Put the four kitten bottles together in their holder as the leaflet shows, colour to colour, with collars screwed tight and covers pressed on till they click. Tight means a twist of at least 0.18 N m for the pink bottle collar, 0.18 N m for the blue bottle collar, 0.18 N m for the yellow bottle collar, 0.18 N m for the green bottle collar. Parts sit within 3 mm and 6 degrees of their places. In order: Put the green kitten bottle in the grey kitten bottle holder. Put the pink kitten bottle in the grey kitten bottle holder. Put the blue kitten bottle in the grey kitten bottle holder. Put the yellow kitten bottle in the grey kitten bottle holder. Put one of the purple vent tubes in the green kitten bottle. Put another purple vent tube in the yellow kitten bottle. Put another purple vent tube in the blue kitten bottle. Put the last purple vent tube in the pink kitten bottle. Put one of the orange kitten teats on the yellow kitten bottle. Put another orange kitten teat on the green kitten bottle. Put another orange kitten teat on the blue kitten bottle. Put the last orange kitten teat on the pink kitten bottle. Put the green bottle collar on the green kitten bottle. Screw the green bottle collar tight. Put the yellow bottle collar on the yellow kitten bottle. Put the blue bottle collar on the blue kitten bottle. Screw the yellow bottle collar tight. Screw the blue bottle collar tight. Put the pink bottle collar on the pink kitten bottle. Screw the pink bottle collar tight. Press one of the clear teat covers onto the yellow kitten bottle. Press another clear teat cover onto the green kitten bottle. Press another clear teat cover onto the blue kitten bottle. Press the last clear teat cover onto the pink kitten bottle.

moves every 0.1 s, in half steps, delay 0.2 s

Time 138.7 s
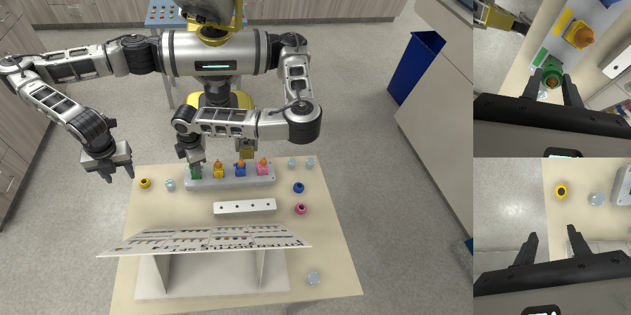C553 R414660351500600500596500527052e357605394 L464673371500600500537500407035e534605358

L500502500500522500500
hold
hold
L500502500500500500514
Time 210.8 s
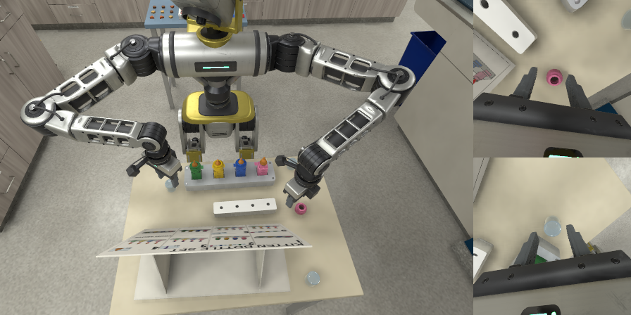C553 R442681362500600499416500554050e371622374 L547683347499600501574500568052e598605392

L502500498500498500500
hold
hold
L498512500e498496496
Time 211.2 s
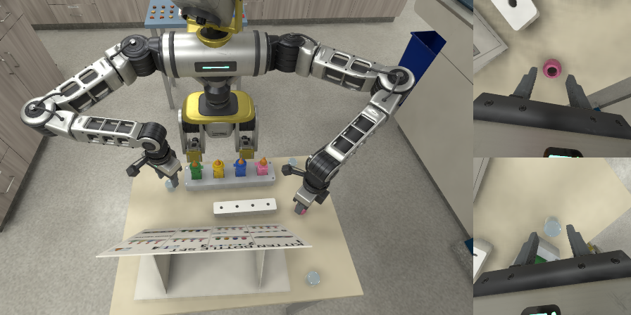C553 R442681362500600499416500555050e371622374 L551685344500600500566500575052e599606393

L498530502
L498538500
L500536500
L500524500
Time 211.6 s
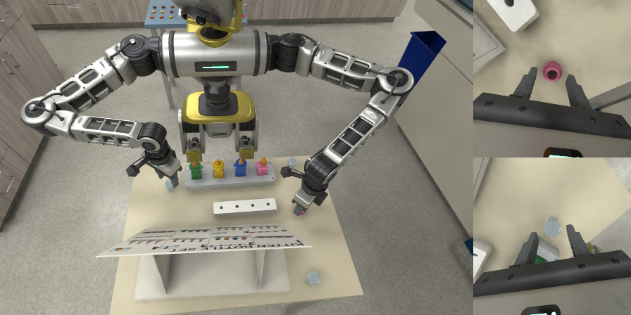C553 R442681362500600499416500554050e371622374 L551689344500600500566500575052e598606392

hold
hold
L500500500500502500474
hold
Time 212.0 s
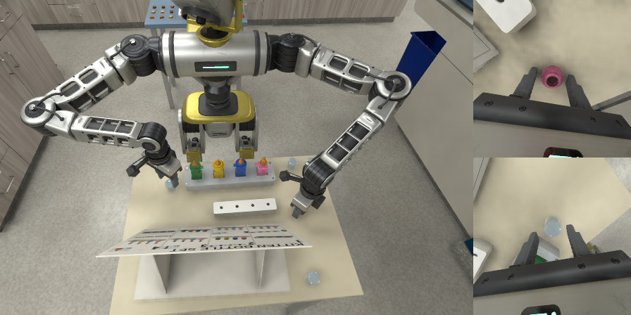C553 R442681362500600499416500554050e371622374 L551693344500600500566500575052e597608391

L500500500500500500500
hold
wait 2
L494478504500488500500
L489456511500474500500
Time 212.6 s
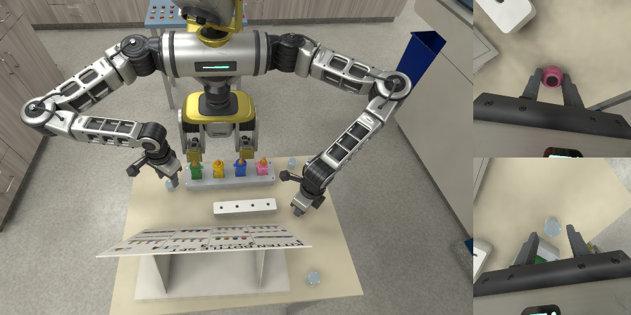C553 R442681362500600499416500554050e371622374 L551693344500600500567500575035e597608391

L477442523500452500500
L468442536500432500500
L462446540500420500500e504476508
L462454542500416500500
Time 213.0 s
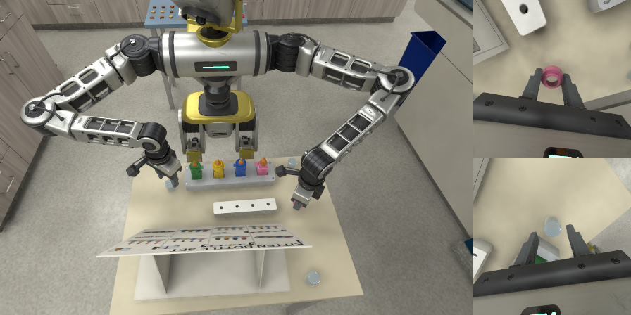C553 R442681362500600499416500554050e371622374 L547684348500600500545500589035e599606393

L462458540502416500500
L462462538502416500500
L460464540500414502500
L460466542500414502500e492482492
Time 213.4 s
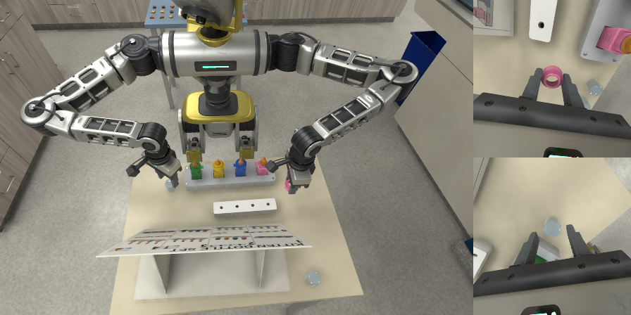C553 R442681362500600499416500555050e371622374 L539674356500600500486500599035e599602394

L460466542500414500500
L456466544502416500500
L452466548502418500500
L452470550500424500500
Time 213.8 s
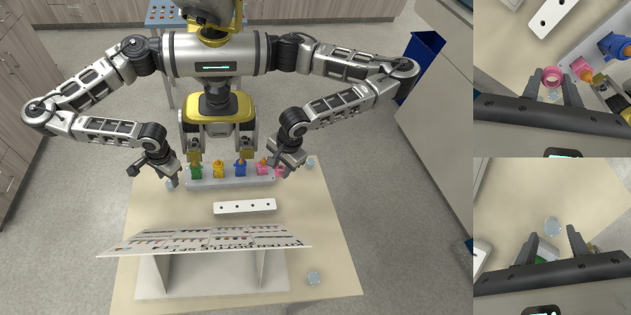C553 R442681362500600499416500554050e371622374 L531666365500600499431500572035e597598392

L458482544500440500500e473478471
L468494534500458502500e475482477
L481500517502478502500
L494500506
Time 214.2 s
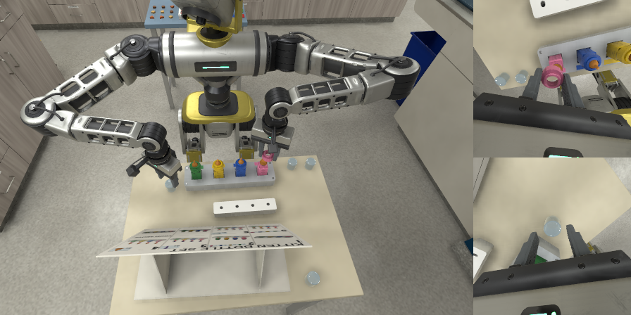C553 R442681362500600499416500554050e371622374 L521661375500600499405501531035e592594386

hold
hold
L500520498
L502538498
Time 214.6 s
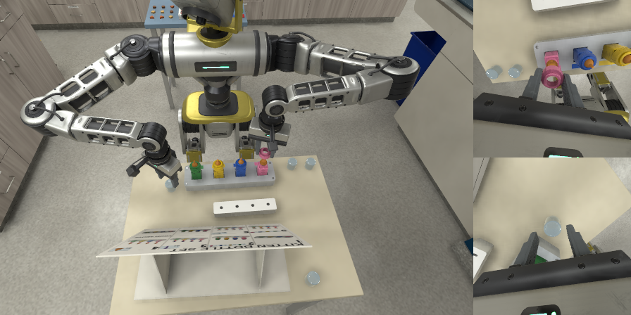C553 R442681362500600499416500554050e371622374 L520661377500600500403499525035e591593384

L502546500
L500540500498500500500
L500532500
L500524500
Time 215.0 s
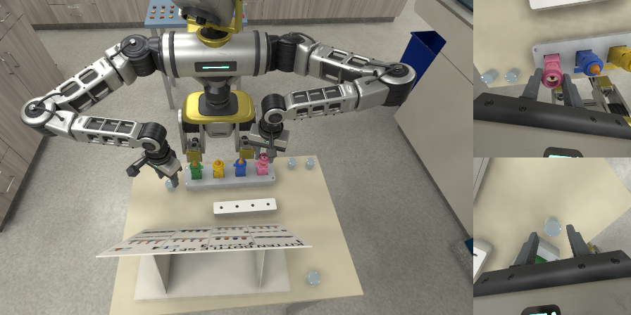C553 R442681362500600499416500554050e371622374 L520669376500600500403500525035e591597383

L500514502
L500504500
hold
hold
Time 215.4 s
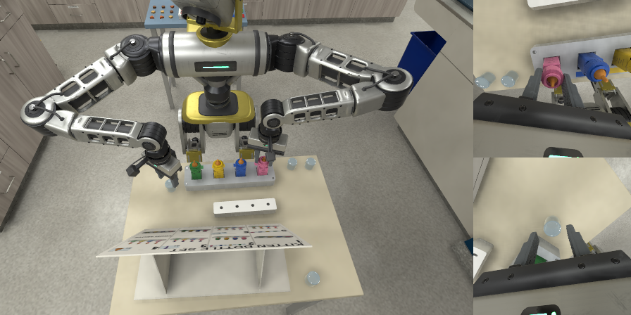C553 R442681362500600499416500554050e371622374 L520673377500600499403500525035e590600382

L500504500500536500500
L500504500500572500500
L500504500500596500500e496490498
L500504500500606500500
L500504500500612500500
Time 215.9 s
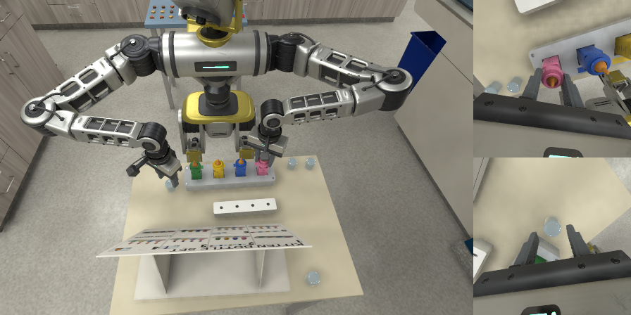C553 R442681362500600499416500555050e371622374 L520673377500600499412500548035e590600382

L500502500500612500500
L498502500500614500500e498494498
L498502500500614500500
L500502500500614500500
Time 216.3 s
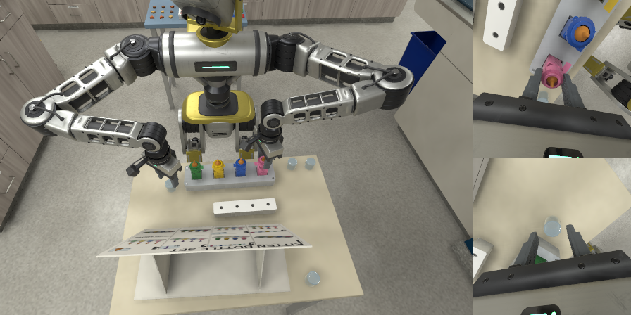C553 R442681362500600499416500555050e371622374 L520673377500600499472500596035e590598382

L500502500500612500500e494492498
L500502500500612500500
L500502500500614500500
L500502500500614500500
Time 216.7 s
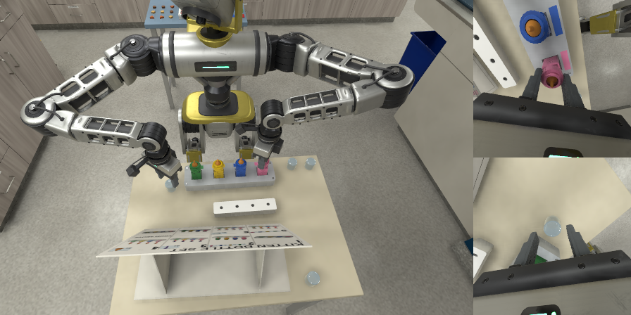C553 R442681362500600499416500554050e371622374 L520673377500600500551500586035e589597382

L500502500500614500500e494492498
L500502500500614498500
L500502500500614500500
L500502500500612500500e500494500
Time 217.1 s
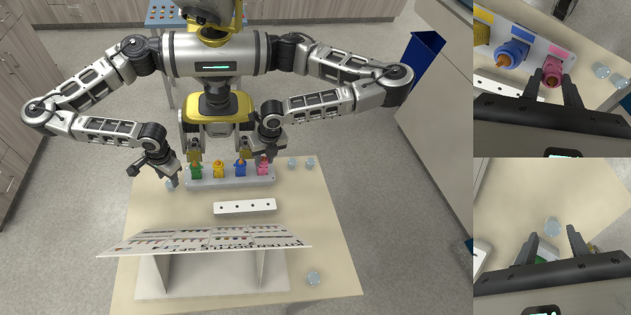C553 R442681362500600499416500554050e371622374 L520673376500600500598500521035e589595381

L500502500500612500500
L500502500500614500500
L500502500500610500500e496494498
L500502500500592500500
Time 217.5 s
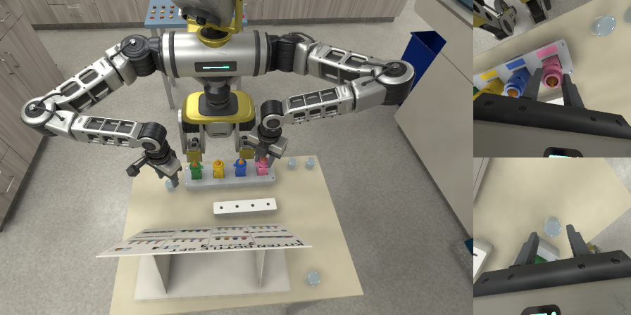C553 R442681362500600499416500554050e371622374 L520673376500600500582500443035e588594381

L500502500500568500500
L500502500500538500500
hold
hold
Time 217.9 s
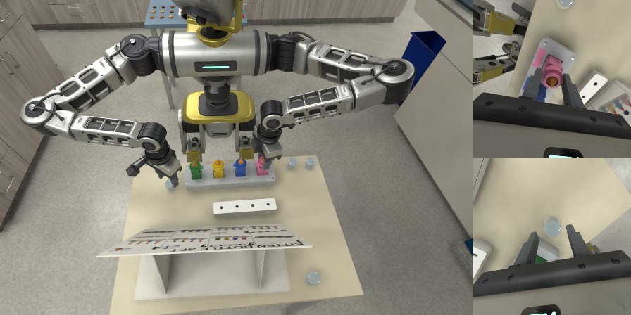C553 R442681362500600499416500555050e371622374 L520673376500600500529500404035e588593381

hold
L500502500500500500514
L500502500500500500511
hold
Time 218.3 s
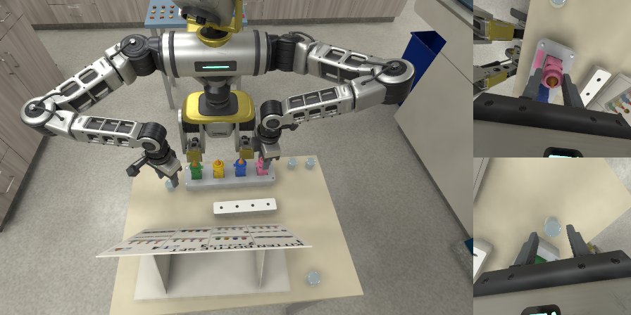C553 R442681362500600499416500555050e371622374 L520673376500600500523500403035e588593381

hold
L500500500500480500500
L500500500500446500500
L500498498500416500500e498500500
